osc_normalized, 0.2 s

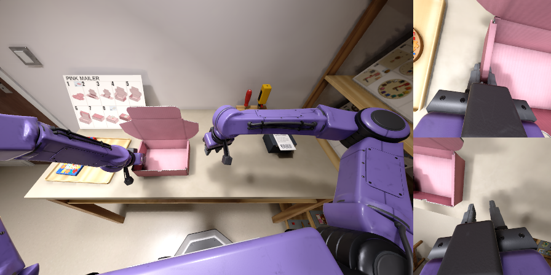R 441 -90 150, 23 16 -96, 21 -97 -11, 34. L 529 242 25, 49 -7 -87, -15 -99 0, 13. Base. Camera 126 -14 616, 63 -11 -77, -17 -99 0

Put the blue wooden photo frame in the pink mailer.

[-0.007, 0.017, 0.001, 0.007, 0.030, 0.021, 0.28, 0.059, 0.095, -0.001, -0.006, -0.002, -0.058, 0.92, 0.000, 0.000, 0.000]
